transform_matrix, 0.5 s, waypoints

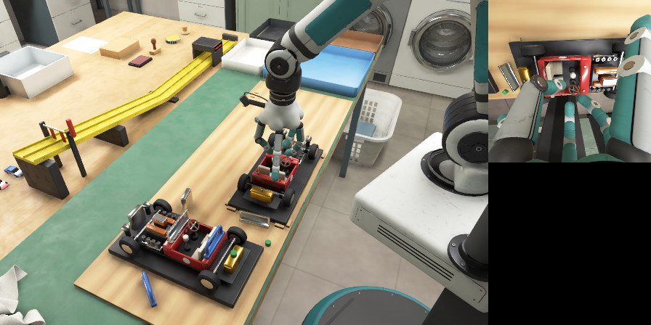R 422 153 135, 2 -5 -100, -54 -84 3, 32, tips 0 -24 147, 112 -36 130, 14 19 146, -14 19 146, -112 -36 130. Base. Camera -86 715 730, 57 -50 -65, -66 -75 0
matrix: 0.841 -0.540 0.024 0.422 -0.538 -0.841 -0.048 0.153 0.046 0.027 -0.999 0.135; gripper: 0.032; thumb: 0.000 -0.024 0.147; index: 0.112 -0.036 0.130; middle: 0.014 0.019 0.146; ring: -0.014 0.019 0.146; little: -0.112 -0.036 0.130
base: 0.000 0.000 0.000

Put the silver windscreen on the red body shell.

matrix: 0.970 0.237 0.047 0.375 0.240 -0.966 -0.093 0.260 0.024 0.101 -0.995 0.134; index: 0.113 -0.036 0.130; middle: 0.013 0.018 0.146; little: -0.113 -0.037 0.129
